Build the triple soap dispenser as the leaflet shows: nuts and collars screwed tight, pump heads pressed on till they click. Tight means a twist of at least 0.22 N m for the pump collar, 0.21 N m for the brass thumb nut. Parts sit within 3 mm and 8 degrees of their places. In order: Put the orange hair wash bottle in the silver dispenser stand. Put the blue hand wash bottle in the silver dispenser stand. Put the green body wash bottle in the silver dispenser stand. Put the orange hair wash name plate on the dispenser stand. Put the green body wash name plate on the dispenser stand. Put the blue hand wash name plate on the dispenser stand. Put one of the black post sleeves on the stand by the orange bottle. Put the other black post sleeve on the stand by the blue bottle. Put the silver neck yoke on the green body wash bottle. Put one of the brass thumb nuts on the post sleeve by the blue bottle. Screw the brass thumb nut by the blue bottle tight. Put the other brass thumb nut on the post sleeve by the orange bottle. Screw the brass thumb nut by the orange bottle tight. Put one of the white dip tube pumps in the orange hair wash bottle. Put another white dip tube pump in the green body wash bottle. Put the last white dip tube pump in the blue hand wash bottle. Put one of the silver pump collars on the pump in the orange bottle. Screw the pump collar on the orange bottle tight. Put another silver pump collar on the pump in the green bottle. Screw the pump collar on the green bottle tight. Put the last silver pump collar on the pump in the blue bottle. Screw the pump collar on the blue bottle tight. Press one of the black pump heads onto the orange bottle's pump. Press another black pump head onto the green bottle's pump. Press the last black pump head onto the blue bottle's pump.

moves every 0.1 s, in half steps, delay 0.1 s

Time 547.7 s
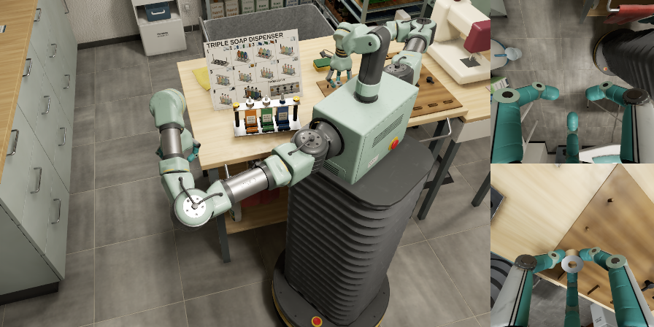C548 R584779611500600500590500543026t500479646i519510646m482511646e656716601 L441732454500600500572500569044t500530632i526485633m474485633e458706394

R399456452498396500500e399478543
R399456452500396500500
R401456452500396502500
R401458452500396502500
R399458452500396500500
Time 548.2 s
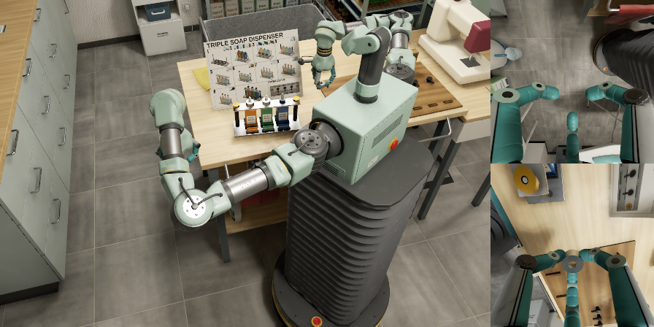C548 R564771602500600500541500591026t500480646i518510646m481511646e636712609 L441732454500600500572500569044t500530632i526485633m474485633e458706394

R397460451500396500500
R395460451500396500500
R395464453500396500500
R399468454500396500500
R406470458500404502500
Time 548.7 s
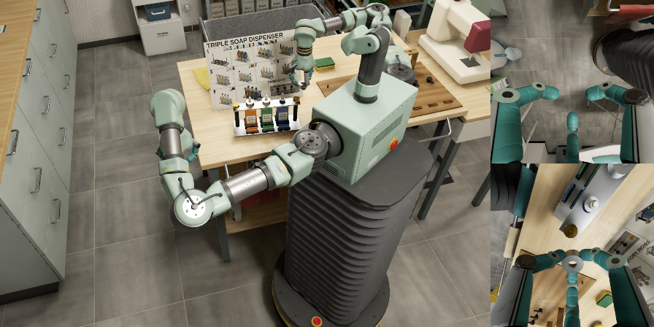C548 R543764593501600500472500596026t500480646i518510646m481511646e613705612 L441732454500600500572500569044t500530632i526485633m474485633e458706394

R416474460498414502500
R433482466498432502500
R450492474500448502500
R467512480500462500500
R478528487500474500500
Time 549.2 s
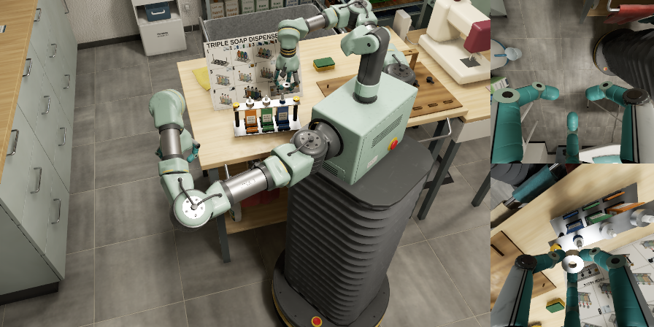C548 R528761586500600500428500570026t500480646i518510646m481511646e596699610 L441732454500600500572500569044t500530632i526485633m474485633e458706394

R489530491500484500500
hold
hold
R502500498
hold
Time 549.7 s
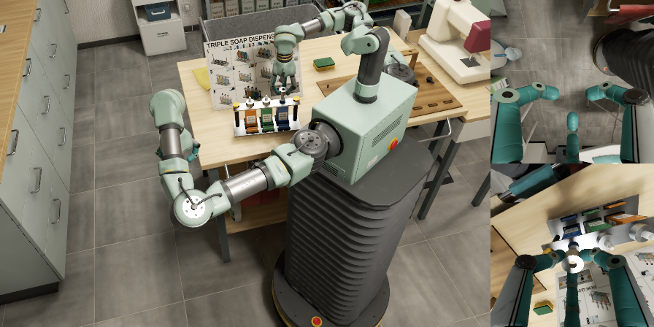C548 R526765585500600500422500563026t500480646i518510646m481511646e592701609 L441732454500600500572500569044t500530632i526485633m474485633e458706394

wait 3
R504498501
hold
hold
R502510504
R501520506
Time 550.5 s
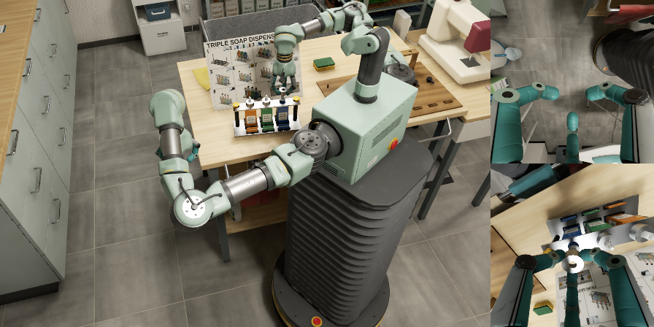C548 R526765585500600500422500563026t500480646i518510646m481511646e592701609 L441732454500600500572500569044t500530632i526485633m474485633e458706394

R499528506
R499528504i477490488m524485485
R498524502
R500520502
R502514500
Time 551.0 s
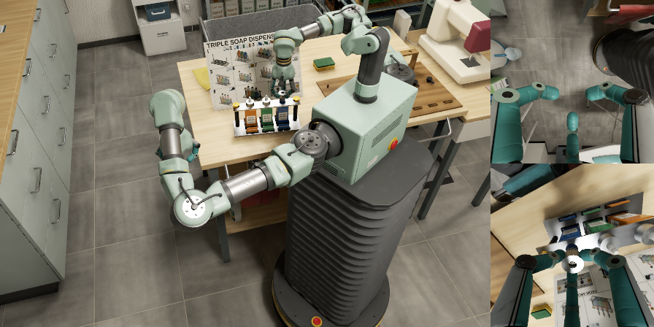C548 R525770586500600500422500563026t500480646i518510646m481510646e591704610 L441732454500600500572500569044t500530632i526485633m474485633e458706394

hold
hold
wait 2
R504500499
R504504501
R504508499
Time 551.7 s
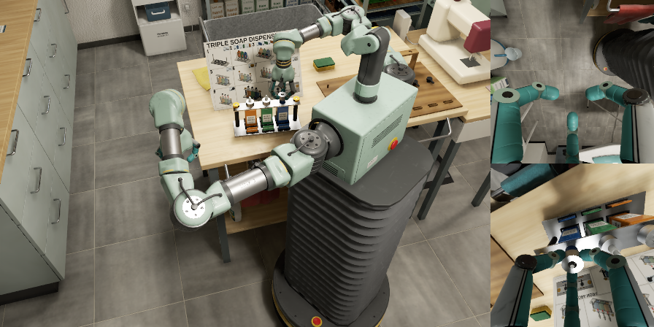C548 R525772586500600500422500563026t500480646i518511646m481510646e591705610 L441732454500600500572500569044t500530632i526485633m474485633e458706394

R504510499
hold
hold
hold
Ri478490488m525487485
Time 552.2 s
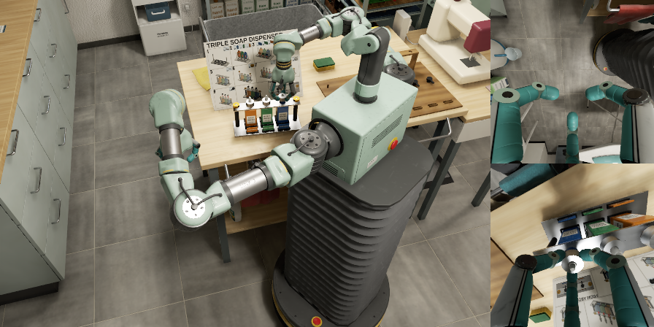C548 R525774586500600500422500563026t500480646i518511646m481510646e591706610 L441732454500600500572500569044t500530632i526485633m474485633e458706394

hold
hold
R504502499
R504504501500504500500
R504504501500528500500
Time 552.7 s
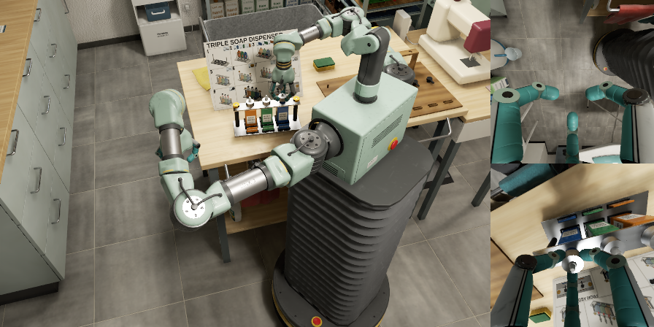C548 R525774586500600500422500563026t500480646i518511646m481511646e591707610 L441732454500600500572500569044t500530632i526485633m474485633e458706394

R502502502500558500500e496524501
R502498500500592500500
R502498498500616500500
R502498500500632500500
R502498500500640502500
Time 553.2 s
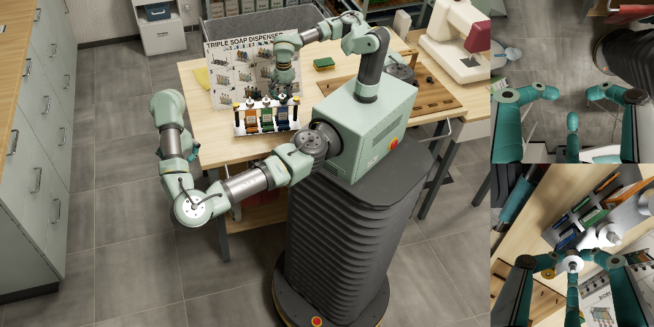C548 R525775586501600500461500592026t500480646i519510646m482511646e591710610 L441732454500600500572500569044t500530632i526485633m474485633e458706394

R502498500500642502500
R502496502500642502500e500540498
R502496502500644500500t499517491i477491488m524485484
R502496500500644500500
R502496500500644500500
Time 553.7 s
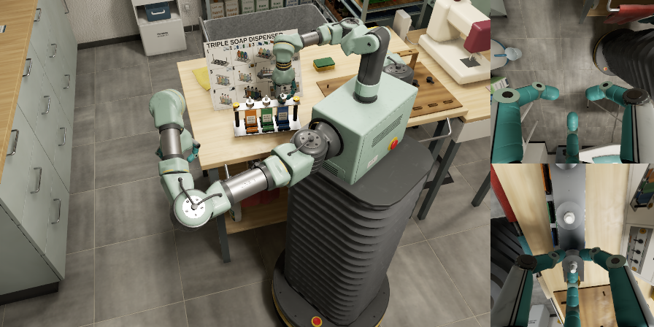C548 R525775586500600500553500585026t500480646i519510646m482511646e591717610 L441732454500600500572500569044t500530632i526485633m474485633e458706394

R502496500500644500500
R502496500500644500500e493542493
R502496500502644500500
R504496499502644500500
R504496499502644500500
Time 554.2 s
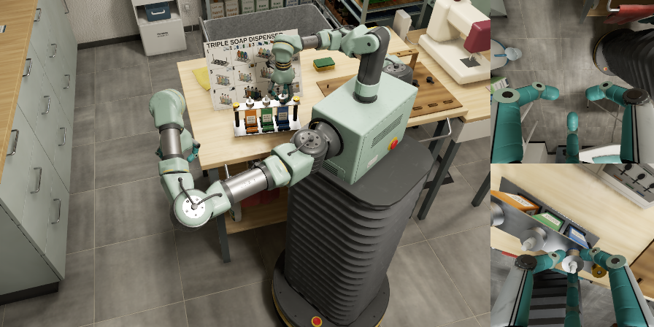C548 R525775586500600500600500504026t500480645i519511646m482511646e591725609 L441732454500600500572500569044t500530632i526485633m474485633e458706394

R504496499500644502500e498518496
R504496499500644502500e498508498
R504496501500644502500e500502500
R504496501500642500500e498498500
R502496500500644500500e498496500
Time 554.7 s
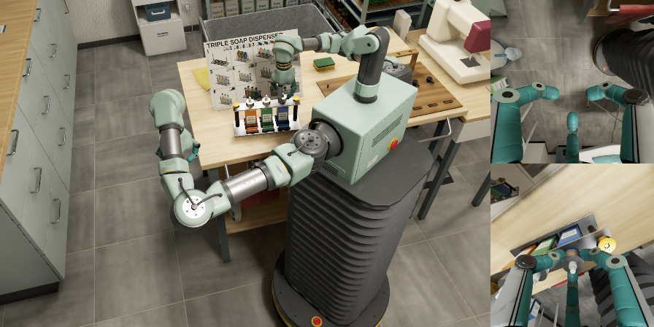C548 R525775586500600500560500420026t500480645i519511646m482511646e591729608 L441732454500600500572500569044t500530632i526485633m474485633e458706394

R502496500500644500500e494498499
R502496500500644500500t499516492i476492488e496500499
R502498500500644500500e500502500
R502498500500644500500e498498500
R502498500500644502500e500500500
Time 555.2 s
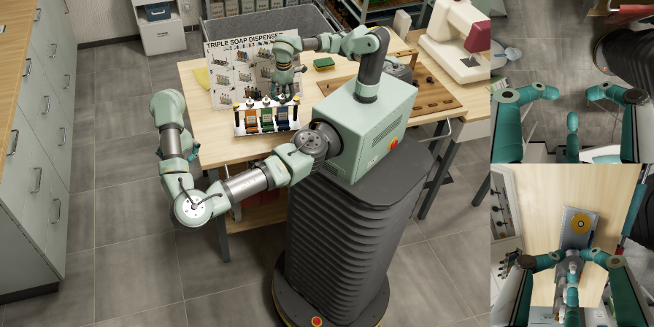C548 R525775586500600500468500405026t500480645i519511646m482511646e591729608 L441732454500600500572500569044t500530632i526485633m474485633e458706394

R502496500500644502500e496500499
R502496500500644500500
R502494500500644500500
R502494500500642500500
R502494500500628502500
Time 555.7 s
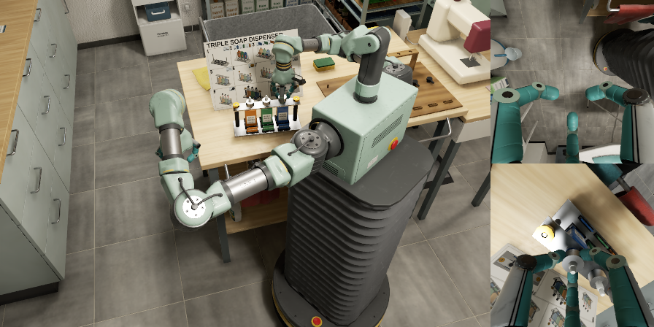C548 R525775586500600500404500473026t500480646i519511646m482511646e591730608 L441732454500600500572500569044t500530632i526485633m474485633e458706394

R502496500502610502500t499516492m524484484
R502496500502574502500
R502496502500542500500
hold
hold
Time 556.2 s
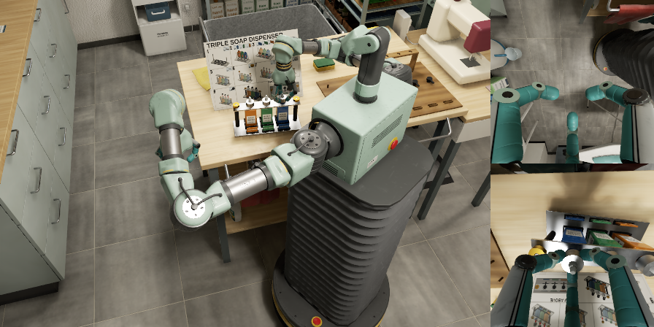C548 R525775586500600500405500532026t500480646i518511646m482511646e590735606 L441732454500600500572500569044t500530632i526485633m474485633e458706394

hold
hold
R502494500t499513494i482493491m519488489
R502494500500494500500t500504498i494498498m507496497
R502494502500470500500t500499500i501500500m499500500
R502494502500438500500t500498500i502501500m498501500
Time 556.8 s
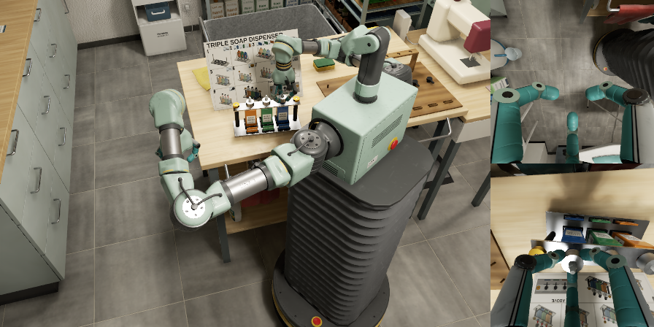C548 R525775586500600500405500531028t500479646i519511646m481511647e590735606 L441732454500600500572500569044t500530632i526485633m474485633e458706394

R502494502500402500500t500497500i503502500m498502500
R502494502500376500500t500497500i503502500m497503500
R504496499500360500500t500494500i505503500m495503500
R504498499500352500500
R504498499500350500500i503502500
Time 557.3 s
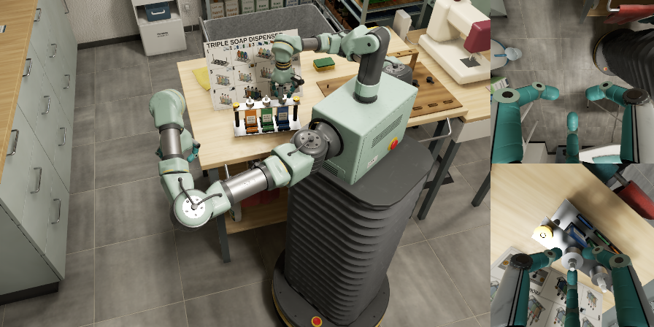C548 R525774586500600500408500461039t500472646i524513647m476514647e590729608 L441732454500600500572500569044t500530632i526485633m474485633e458706394

R502500498500348500500
R502498498500348500500
R502498498500348500500
R504498499498348500500
R504498499498348500500
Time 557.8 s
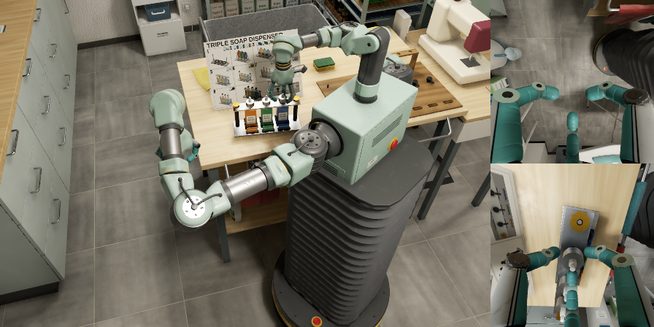C548 R525775586500600501485501401044t500470646i526515647m474515647e591721609 L441732454500600500572500569044t500530632i526485633m474485633e458706394

R506498501498348500500e500468502
R506496499500348500500
R504496499500348500500
R504496499500348500500
R502496500500348500500
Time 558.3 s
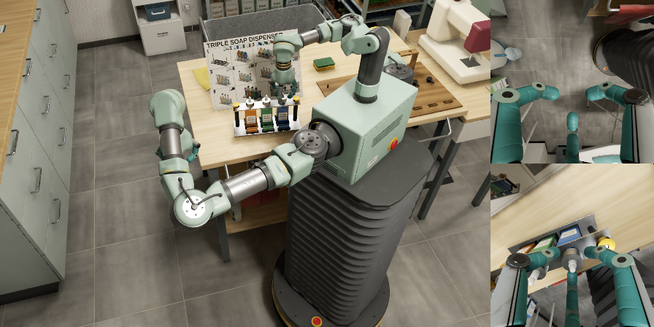C548 R525775586500600500577500436044t500470646i526515647m474515647e591713610 L441732454500600500572500569044t500530632i526485633m474485633e458706394

R502496500500348500500
R502496500500348500500
R504496499498348500500
R504496499498348500500
R504498499500348500500
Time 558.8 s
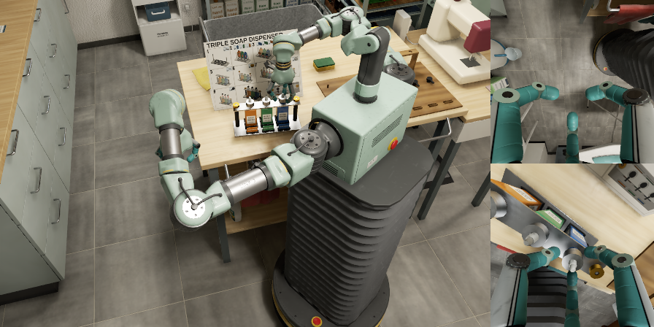C548 R525774586500600500594500533044t500470646i526515647m474515647e590706610 L441732454500600500572500569044t500530632i526485633m474485633e458706394

R502498502500348500500
R502496502500350500500
R502496502500364500500
R502496500498384500500
R502498500498422500500
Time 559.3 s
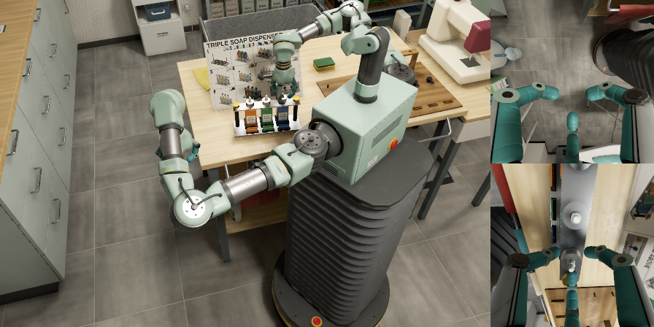C548 R525774586500600501524499597044t500470646i526515647m474515647e590700609 L441732454500600500572500569044t500530632i526485633m474485633e458706394

hold
R502498502500482500500
hold
hold
hold
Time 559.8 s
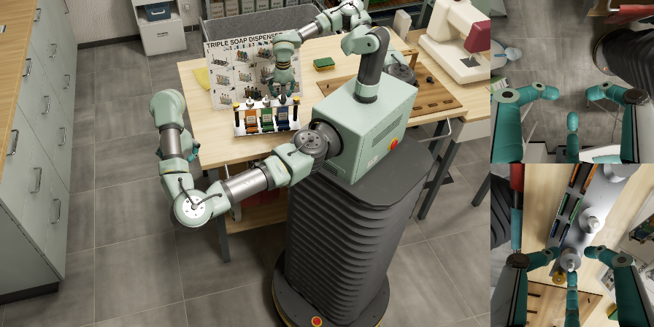C548 R525774586501600500498500600044t500470646i526515647m474515647e589698608 L441732454500600500572500569044t500530632i526485633m474485633e458706394

R504498499t500503500i496498500m504498500
R506498497500502502500t500511500i490494500m510494500
hold
R506498497500506502500t500502500i496498499m504498499
R506498497500530500500t500506497i491495495m510494494
R506500497500558500500t500511494i485491491m517490490
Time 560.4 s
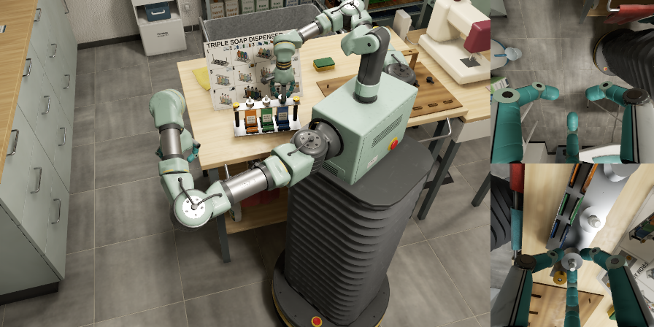C548 R525774586500600500500500600030t500476647i519511647m480512647e590698609 L441732454500600500572500569044t500530632i526485633m474485633e458706394

R504498499500594500500t500512494m516491491
R504496499500620500500i485493492m514491492
R504496499500638500500
R504496498500646502500m513491493
R504496499500650502500
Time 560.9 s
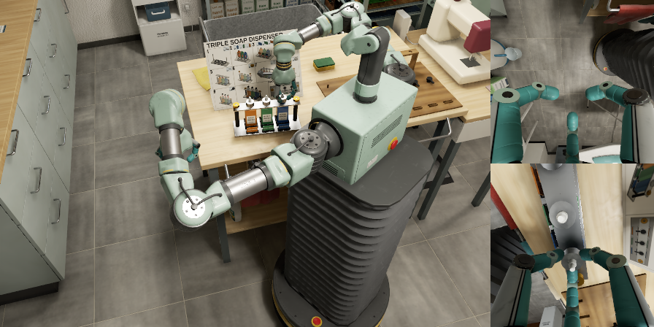C548 R525774586500600500564500577027t500478645i519510646m482510646e590702609 L441732454500600500572500569044t500530632i526485633m474485633e458706394

R504496499500650502500t500513494i483491491m516490491
R502496500500650500500t500515493i480490489m518489489e498542502
R502498500500650500500t500517492i478489487m520488488
R502498500500650500500
R504498499500650500500
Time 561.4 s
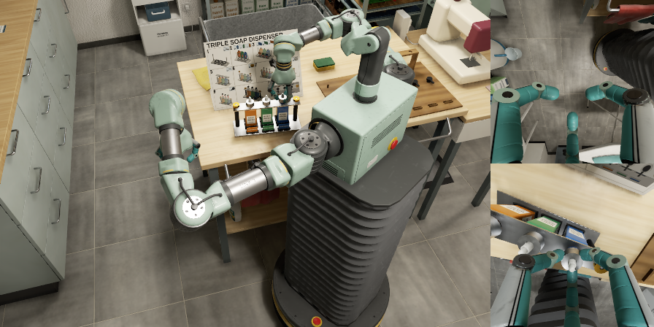C548 R525775586500600500599500487027t500478645i518510646m482510645e591709610 L441732454500600500572500569044t500530632i526485633m474485633e458706394

R504498499500650500500
R504498499500650500500
R504498499500650500500
R504498499500650500500
R504498499500650502500
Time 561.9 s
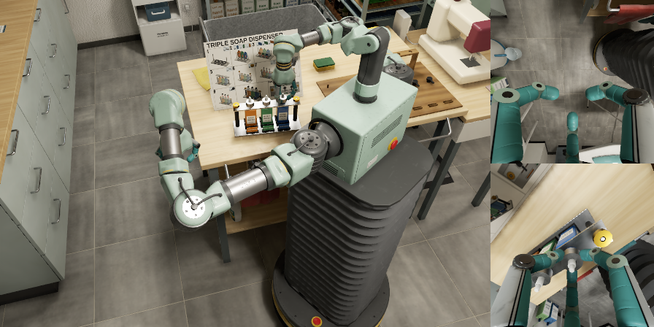C548 R525775586500600500542500409026t500478645i518510645m482510645e592716610 L441732454500600500572500569044t500530632i526485633m474485633e458706394

R502498500500650502500
R502498500500650500500
R502496500500650500500
R504496499500650500500
R504496499500650500500
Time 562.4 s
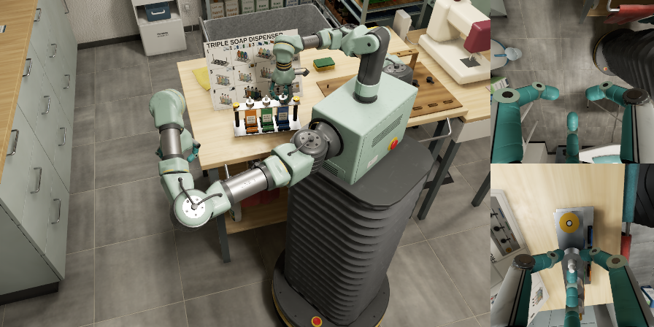C548 R525775586500600500445500416026t500478645i518510645m482510645e591723609 L441732454500600500572500569044t500530632i526485633m474485633e458706394

R504496499500650500500
R502496498500648500500t500511495i485492492m514492493
R502496498500634500500i485491492m515491492
R504496498500614502500i486492493m513492493
R504498499500578500500
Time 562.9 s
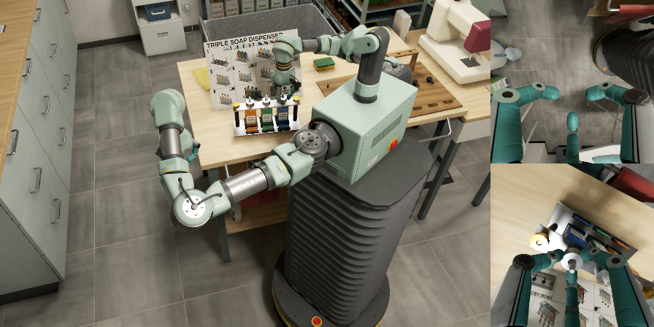C548 R525775586500600500400500498027t500478645i518510646m482510645e590731607 L441732454500600500572500569044t500530632i526485633m474485633e458706394

hold
R504496499500518500500m514492493
hold
hold
hold
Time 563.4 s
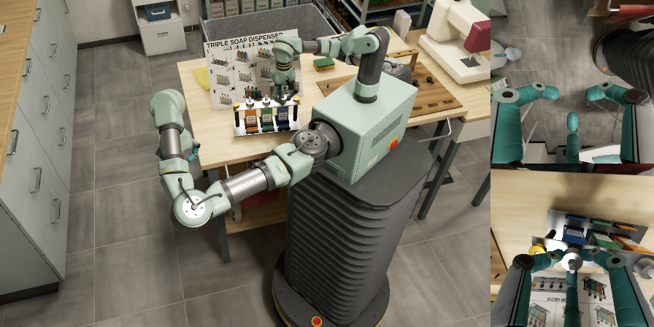C548 R525775586500600500403500524027t500478645i519510646m482510646e590734607 L441732454500600500572500569044t500530632i526485633m474485633e458706394

Rt500508497i489494495m510494495
R502496498500494500500t500503499i496498499m504498499
R502496498500470500500t500499500i501500500m499500500
R504498498500440500500t500498500i502501500m498501500
R504498499500404500500t500497500i503501500m498502500
R504498499500376500500t500496500i503502500m497502500
R504498499500358500500t500498500
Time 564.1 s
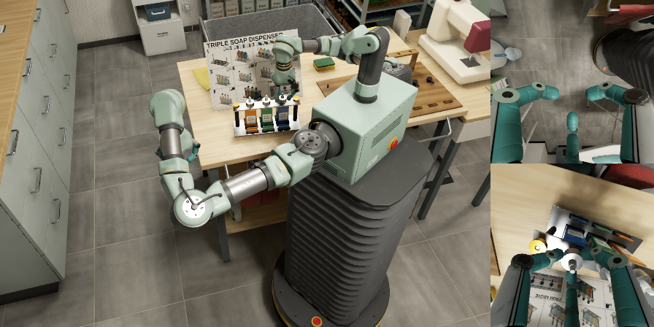C548 R525775586500600500400500499032t500476646i521512646m478511646e590732607 L441732454500600500572500569044t500530632i526485633m474485633e458706394

R504498499500352500500t500499500i503502500m497502500
R504498499500350500500t500498500i503502500
R502498500500348500500m498502500
R502498500500348500500e499466504
R504498501500348500500t500498501
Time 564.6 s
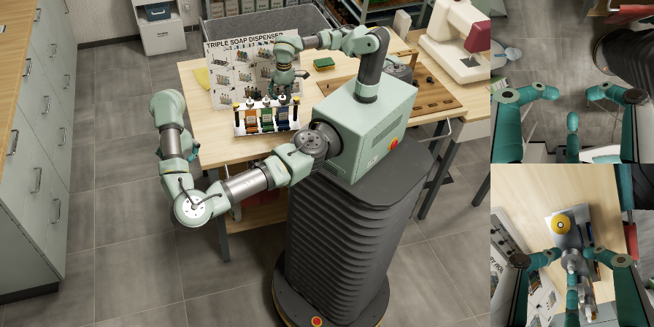C548 R525775586500600501445500416041t500472646i525514646m475514646e591723609 L441732454500600500572500569044t500530632i526485633m474485633e458706394

R504498501500348500500i501500500
R504496499500348500500m499500500
R502496500500346500500
R502496500500346500500
R502496500500348500500
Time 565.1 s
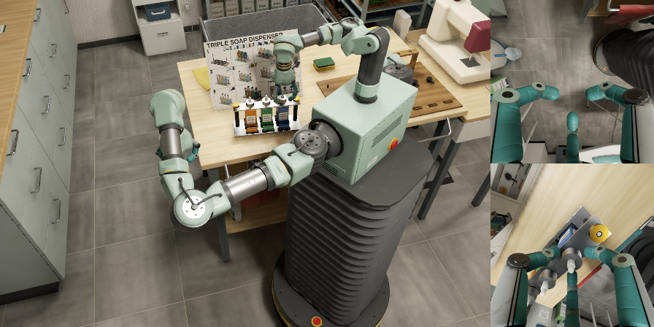C548 R525775586500600500544500410044t500470647i526515646m474515646e591716610 L441732454500600500572500569044t500530632i526485633m474485633e458706394

R502498500500348500500
R502498500500348500500
R504498501500348500500
R504496501500346500500
R504498501500346500500
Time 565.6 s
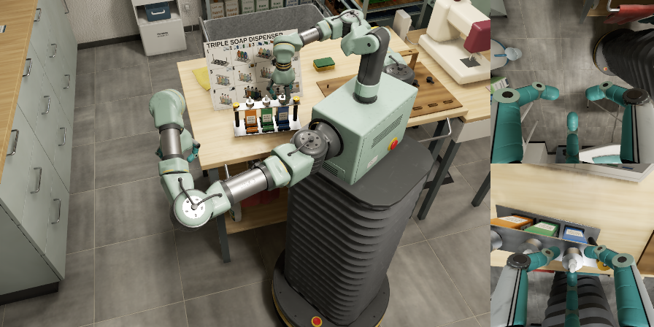C548 R525775586500600500600500491044t500470647i526515646m474515646e591708610 L441732454500600500572500569044t500530632i526485633m474485633e458706394

R504498499500346500500
R504498499500348500500
R504498499500348500500
R504498499500350500500
R504498499500364500500
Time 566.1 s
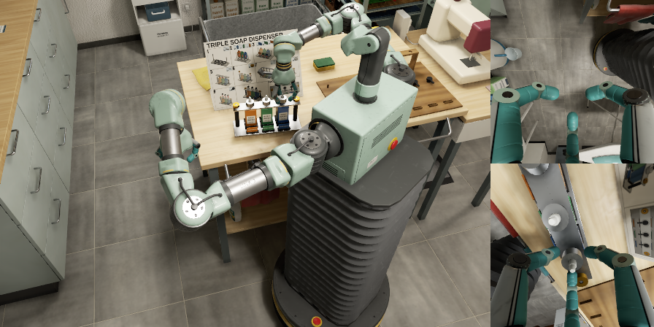C548 R525775586500600500558500581044t500470647i526515646m474515646e590702609 L441732454500600500572500569044t500530632i526485633m474485633e458706394

R504498499500384500500
R504498499500420500500
hold
hold
hold
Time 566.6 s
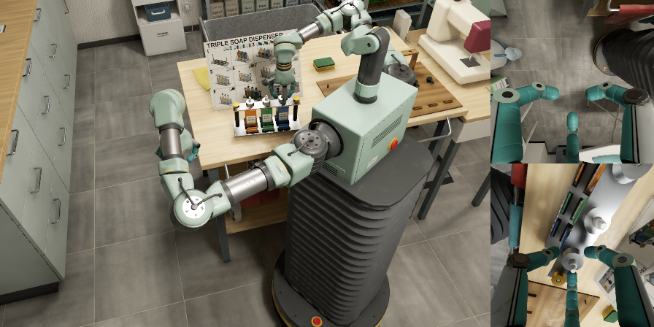C548 R525775586500600500491500600044t500470647i526515646m474515646e590698609 L441732454500600500572500569044t500530632i526485633m474485633e458706394

hold
hold
Rt500504500i497499500m503499500
R502496500t500512500i490495500m510495500
R502496500498502500500
R502496498498508500500t500503499i497498499m504498499
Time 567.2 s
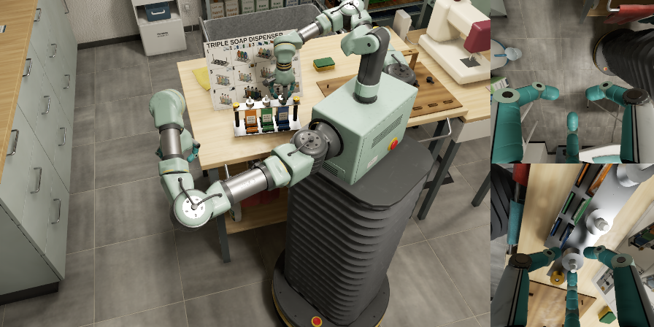C548 R525775586500600500488500599038t500474647i523513646m476514646e590698608 L441732454500600500572500569044t500530632i526485633m474485633e458706394

R502498500500530500500t500508496i490494495m510494495
R504500499500560500500t500515492i481488489m518489489
R504500499500596500500t500513494i483490491m516491492
R504498499500622500500i485491492m514491492
R502498500500640500500m513491493
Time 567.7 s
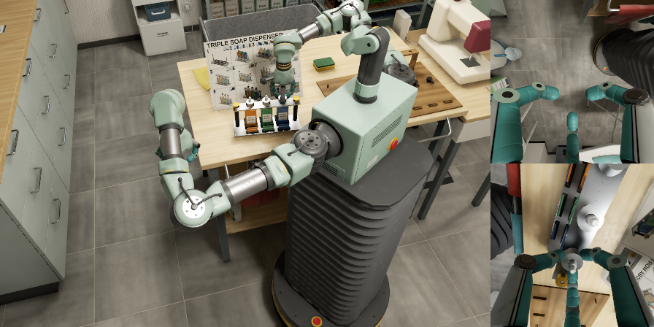C548 R525775586500600500514500599027t500479646i519511646m482511645e590700609 L441732454500600500572500569044t500530632i526485633m474485633e458706394

R502498500500648500500
R502498500500652500500t500513494i484491491m514490492
R504498499500652500500t500515493i481490490m516488491
R504498501500652500500t500517492i479488488m518487489
R504498501500652500500t500518491i478488487m519486488
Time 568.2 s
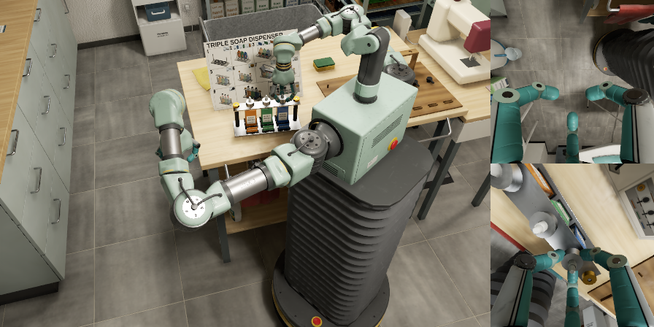C548 R525775586500600500590500544027t500479646i519511645m482511645e591705609 L441732454500600500572500569044t500530632i526485633m474485633e458706394

R504498501500652500500e501540504
R504498499500652500500
R504498499500652500500
R504498499500652500500i480487488
R502498498500654500500
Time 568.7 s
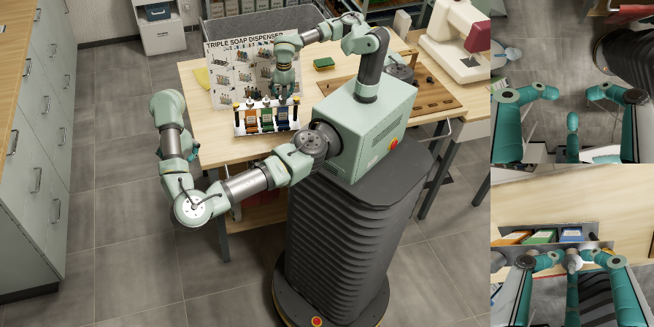C548 R525775586500600500584500446026t500479646i518511645m482511645e592712610 L441732454500600500572500569044t500530632i526485633m474485633e458706394

R502498498500654500500
R502498498500652500500
R502498498500652500500
R502498500500652500500
R502498500500652500500
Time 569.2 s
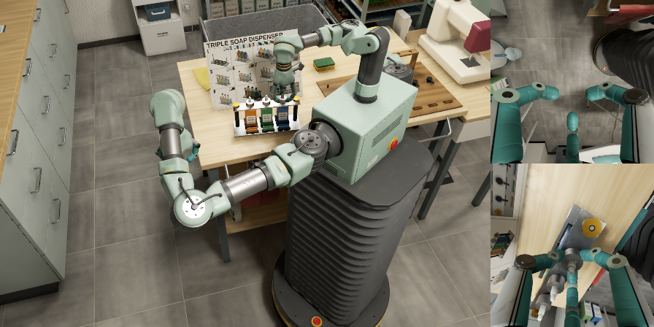C548 R525776586500600500497500400026t500479646i518511645m482511645e592719610 L441732454500600500572500569044t500530632i526485633m474485633e458706394

R502498500500652500500
R504498499500652500500
R504498499500652500500
R504498499498650500500
R502500500498638500500e490548487
